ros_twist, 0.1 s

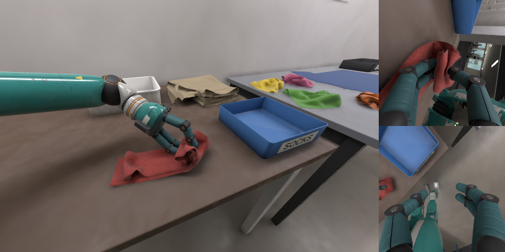R 415 -316 281, 0 1 -100, -20 -98 -1, 55, tips 0 -37 145, 12 35 147, -12 35 147. L 418 40 40, -22 -85 -47, -11 -46 88, 4, tips 0 12 145, 12 -9 145, -12 -9 145. Base. Head 8 35. Camera 195 12 257, 81 11 -57, 14 -99 0

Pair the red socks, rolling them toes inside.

right_twist: {linear: {x: 0.000, y: 0.000, z: 0.000}, angular: {x: 0.00, y: 0.00, z: 0.00}}
right_gripper: {position: 0.055}
right_thumb: {thumb_x: 0.000, thumb_y: 0.000, thumb_z: 0.000}
right_index: {index_x: 0.000, index_y: 0.000, index_z: 0.000}
right_middle: {middle_x: 0.000, middle_y: 0.000, middle_z: 0.000}
left_twist: {linear: {x: -0.004, y: 0.002, z: 0.017}, angular: {x: 0.00, y: 0.00, z: 0.00}}
left_gripper: {position: 0.010}
left_thumb: {thumb_x: 0.000, thumb_y: 0.071, thumb_z: 0.030}
left_index: {index_x: 0.000, index_y: -0.051, index_z: 0.020}
left_middle: {middle_x: 0.000, middle_y: -0.052, middle_z: 0.021}
cmd_vel: {linear: {x: 0.000, y: 0.000}, angular: {z: 0.00}}
head: {pan: 0.00, tilt: 0.00}
